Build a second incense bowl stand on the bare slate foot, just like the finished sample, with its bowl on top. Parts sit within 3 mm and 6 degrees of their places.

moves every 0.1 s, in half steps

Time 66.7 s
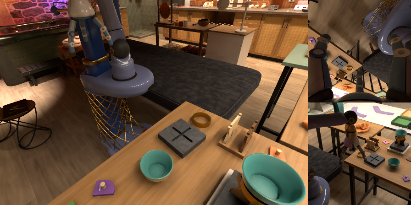C536 R433543409505600501554496584142t500418647i571541647m429541647e431488491

hold
B503497500
B509490500
B518481500
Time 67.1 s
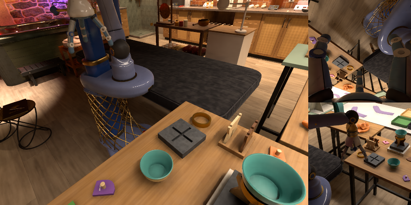C536 R433543407505600501554496584142t500418647i571541647m429541647e432488489

B527472500
B534465500
B539460500
B543456501
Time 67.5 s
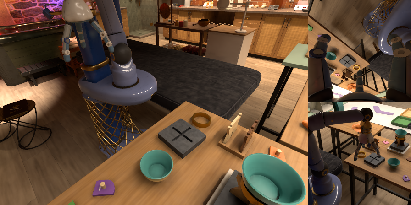C536 R439543384505600501554496584142t500418647i571541647m429541647e437488469

B544455501
B543456500
B539460500
B534465500
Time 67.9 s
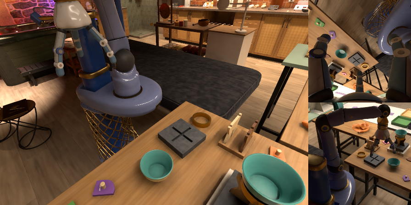C536 R445543362505600502554496584142t500418647i571541647m429541647e443488444

B526472500
B518481500
B509491500
hold
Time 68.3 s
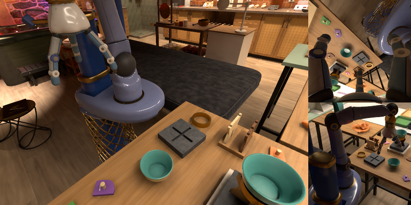C536 R448543351505600502554496584142t500418647i571541647m429541647e446488433

hold
hold
hold
hold
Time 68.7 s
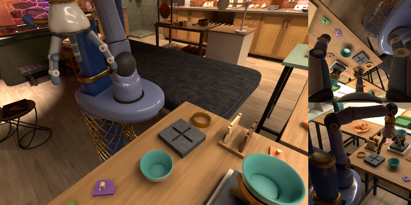C536 R448543351505600501554496584142t500418647i571541647m429541647e446488433

R512502500500512500500t500502500i499499500m501499500
R524504497500524500500t500507500i494497500m506497500
R530504497500528500500t500512500i490494500m510494500
R532502497500528500500t500511500i490495500m510495500
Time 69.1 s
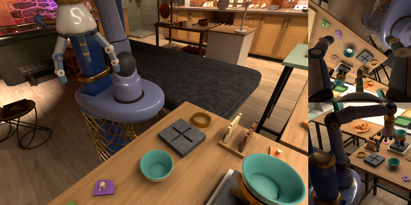C536 R453544351505600501567496574129t500428647i563536647m437536647e447488432

R536504499500528500500t500509499i491495499m509495499
R542504500500528500500t500506500i491495500m509495500
R548506498500528498500t500505500i491494500m509494500
R552510494500528498500t500505500i490494500m510494500
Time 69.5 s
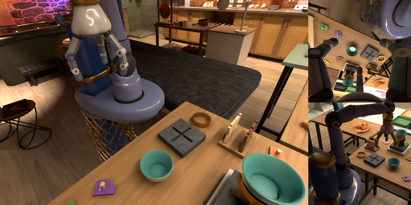C536 R462545351505600499582496558106t500436647i552530647m448530647e449488431

R558510492500528500500t500506500i490494500m510494500
R562508494500528500500t500508500i490494500m510494500
R570508497500528498500t500508500i490494500m510494500
R578508497500528498500t500509500i490494500m510494500
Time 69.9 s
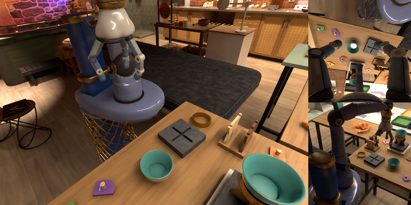C536 R476547350505600498592496539081t500446647i540523647m460523647e453487428

R588512495500528500500t500508500i489494500m511494500
R594516493500528500500t500508500i494497500m506497500
R600518494500528498500t500511500i495497500m505497500
R604518494500528498500t500512500i497498500m503498500
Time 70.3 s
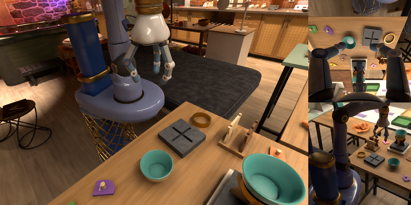C536 R497550348504600498598497519061t500457647i532518647m468518647e460487421

R606516496500528498500t500505500i498499500
R604514496498526498500t500508498i487493496m513493496
R586514497498522498500t500503500i499500500m501500500
R566512496500518498500t500506499i494497498m505497498
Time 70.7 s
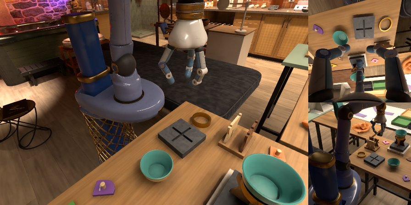C536 R517554348503600497600497500046t500465646i525515646m475515646e470488414

R556510496500514498500t500501501i505503502m495503502
R558510496498514498500i504502501m496502501
R578516499498520498500
R600526500500526498500
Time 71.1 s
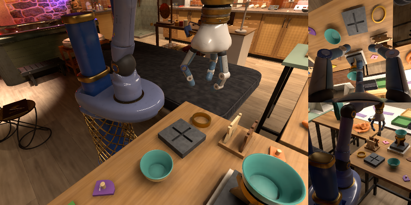C536 R533557347503600496599496487051t500466647i529517647m471517647e479490409

R606532498500528500500
R600532498500528500500
R594534495500528498500
R592538493498528498500
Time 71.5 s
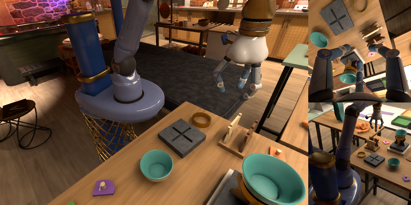C536 R554564347502600496594497466052t500466647i529517647m471517647e494498401

R582542493498528498500
R568544494498528498500
R556546494500528498500
R548546496500528498500
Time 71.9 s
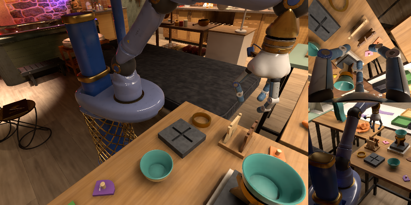C536 R569574346501600496585497447052t500466647i529517647m471517647e506507396

R538546497498528498500
R528544499498528498500
R520544499500528498500
R514542499500526498500
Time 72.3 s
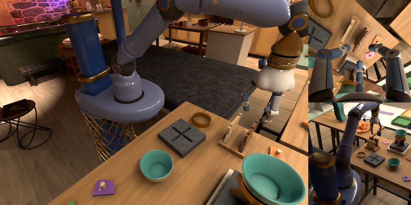C536 R575584346500600495572497430052t500466647i529517647m471517647e512512395

R510538498500518498500
R506532498
R502530498
R502528498498500500500
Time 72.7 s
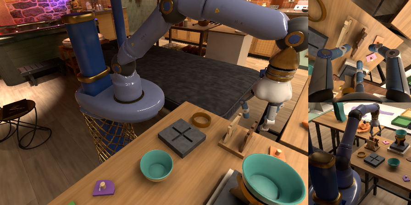C536 R576591345500600495568496426052t500466647i529517647m471517647e514514394

R502518500
R500506500500500500500
hold
hold
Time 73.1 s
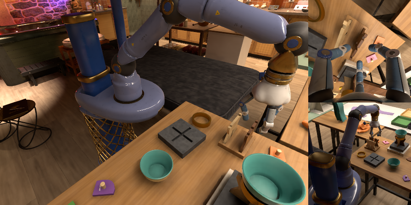C536 R576592345500600495568496426052t500466647i529517647m471517647e515515394

R496512500t500503500i498498500m503499500
R490524498t500503499i496498499m504498499
R492530498t500509498i489494497m511494497
R498530498t500503500i497499500m502498500
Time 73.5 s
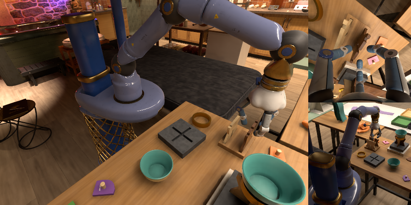C536 R575598345500600495568496426038t500472646i523513645m477513645e515515394

R500528500t500503499i496498499m504498499
R500524502t500499501i502501501m498501501
R500516502t500501500i498499500m502499500
R500510500t500504499i494497498m506497498
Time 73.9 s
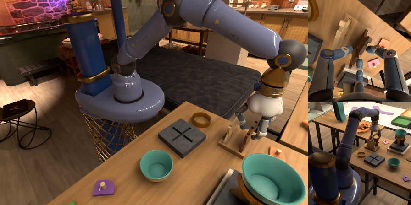C536 R575602345500600495568496426036t500473646i522513646m478513646e516516394

Rt500500501i502501501m498501501
R500502500
Rt500500501i501500502m499500502
Rt500505500i497498501m503498501
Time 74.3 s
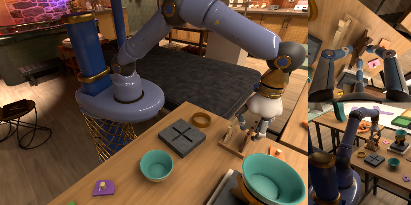C536 R575603345500600495568496426037t500474647i523513647m477513647e516516394

hold
Rt500505500i495497500m505497500
Rt500505500i495497500m505497500
Rt500505500i495497500m505497500
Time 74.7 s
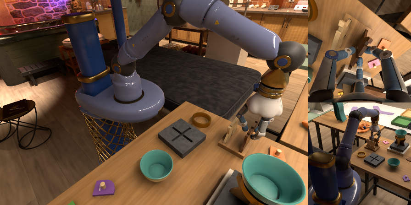C536 R575603345500600495568496426023t500481647i517510647m483510647e516516394

Rt500505500i495497500m505497500
Rt500505500i495497500m505497500
Rt500505500i495497500m505497500
Rt500505500i495497499m505497499
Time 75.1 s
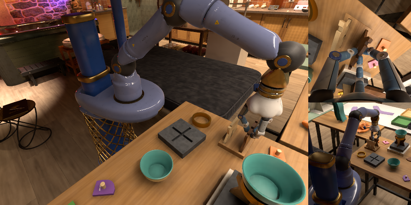C536 R575603345500600495568496426012t500486647i512507647m488507647e516516394

Rt500500499i494497499
Rt500500499i494496499m500499499
hold
Rt500503499i497497498m503498498
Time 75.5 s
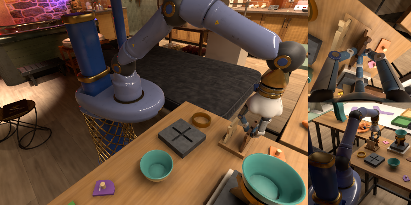C536 R575603345500600495568496426008t500485647i507505647m490506646e516516394

Rt500510496i491494493m511493494
Rt500516492i484490488m518490489
Rt500517491i483489487m518489488
Ri484489488
Ri483489487
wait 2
R500496500
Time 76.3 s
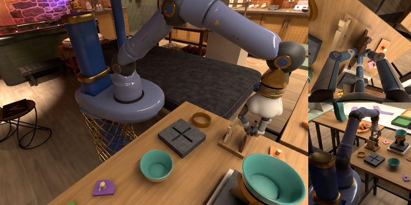C536 R575603345500600495568496426002t500487646i505504645m494504645e516516394

R500492500
R500488502
R500488502
R500486500
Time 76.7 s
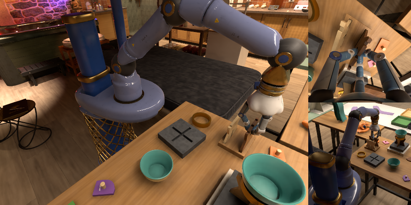C536 R575601345500600495568496426002t500487646i505504645m494504645e515515394

R500484500
R498480500
R498478502
R498474502
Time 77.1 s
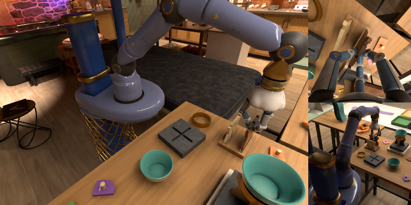C536 R575597345500600495568496426002t500487646i505504645m494504645e515514394

R498470500
R498468500
R498470500
R500482502
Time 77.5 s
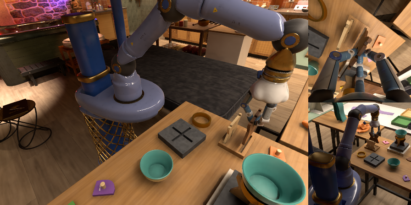C536 R575590345500600495568496426002t500487646i505504645m494504645e513513395

hold
hold
hold
R500492498
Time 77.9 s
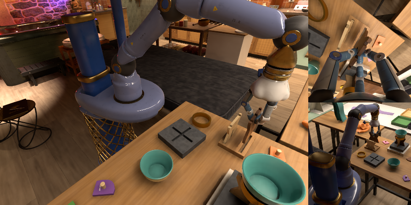C536 R575590346500600495568496426002t500487646i505504645m494504645e513513395

R500482498
R500476498
R500472500
R498468500
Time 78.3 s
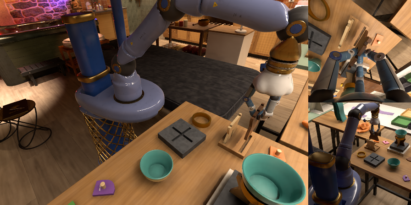C536 R575584345500600495568496426002t500487646i505504645m494504645e513512395

R494464500500502502500
R486462501502504502500
R478460505
R462464509
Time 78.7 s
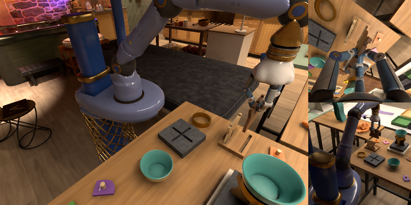C536 R571576346500600495566497425002t500487646i505504645m494504645e510510396

R448470510500502502500
R433480514502504502500
R425490515502504502500
R419498515
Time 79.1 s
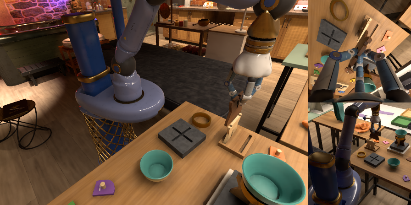C536 R557573349499600496565498424002t500487646i505504645m494504645e500501401

R417504513502502502500
R419512513502504502500
R421518513
R425520513502502502500
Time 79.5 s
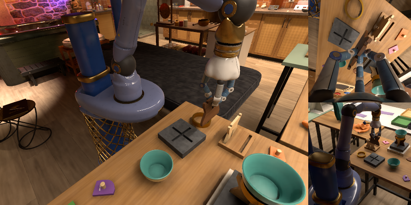C536 R539576352499600496563498423002t500487646i505504645m494504645e488494407

R427522513502502504500
R434528512502504504500
R444534512
R454538512
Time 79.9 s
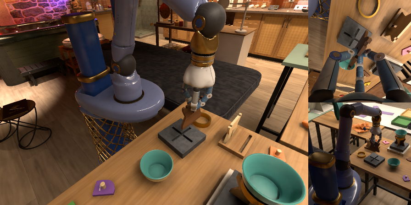C536 R526583355497600497562500421002t500487646i505504645m494504645e480490410

R462538511502502502500
R474536505502504502500
R482534501
R490530502
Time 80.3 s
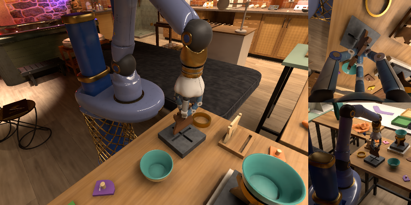C536 R521591356496600498560501420002t500487646i505504645m494504645e479490410

R492526502
R496524500
R498520498
R498512500
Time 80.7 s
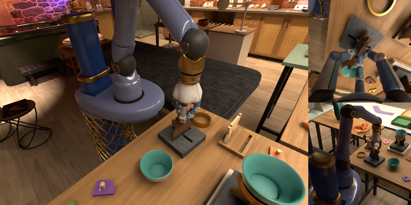C536 R520595356496600498560501420002t500487646i505504645m494504645e480491409

hold
R500500500
hold
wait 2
R502502498
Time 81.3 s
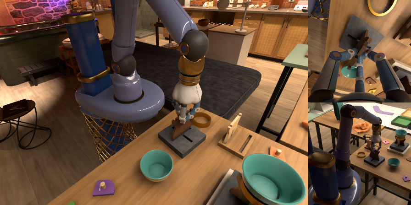C536 R520596356496600498560501420002t500487646i505504645m494504645e480491409

R502504496500502500500
R502506496
R500506496
hold
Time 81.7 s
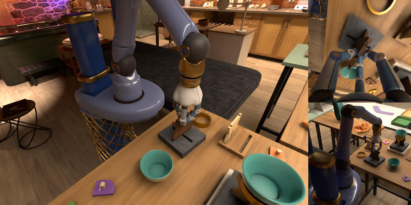C536 R520597355496600498560501420002t500487646i505504645m494504645e481491408

R500500500
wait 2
R500502502
R500502504500498500500
R500500504
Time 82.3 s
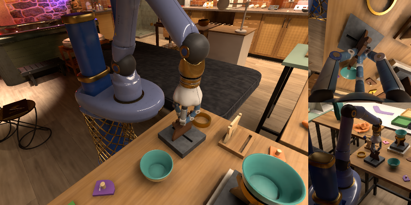C536 R520597356496600498560501420002t500487646i505504645m494504645e481491408

hold
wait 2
R498500500
R498502498
R500504498
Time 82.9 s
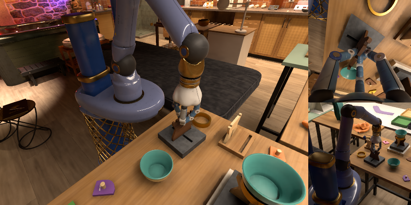C536 R520598356496600498560501420002t500487646i505504645m494504645e481491408

R502504498
R500504500
hold
hold
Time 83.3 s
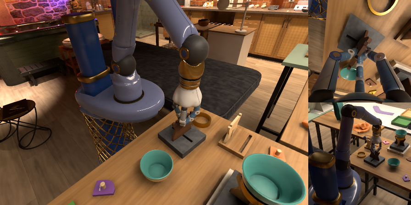C536 R520599356496600498560501420002t500487646i505504645m494504645e482491408

R500500500
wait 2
R500502500
R498506500
R498506500
R500506500
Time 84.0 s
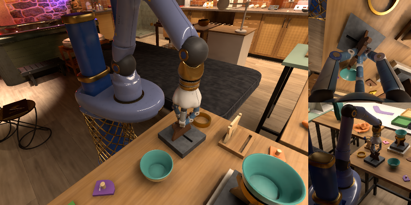C536 R520600356496600498560501420002t500487646i505504645m494504645e482492407

hold
R500502500
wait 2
R500500500t500512494i487492491m513492492
Rt500504498i495497497m504497497
Rt500499500i501500500m499500500
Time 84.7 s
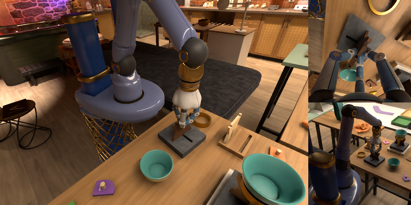C536 R520600356496600498560501420003t500487646i505504645m494504645e483492407

Rt500499500i501501500m499501500
R500500500t500499500i502501500m499501500
Rt500498500m498501500
Rt500495499i506503500m494503500
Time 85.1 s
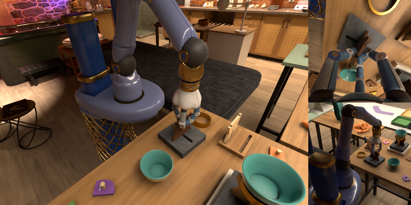C536 R520600356496600498560501420009t500484647i507506646m491506645e483492407

Rt500488499i515507500m488506501
Rt500485500i518509501m484508501
Rt500490500
Rm492504501
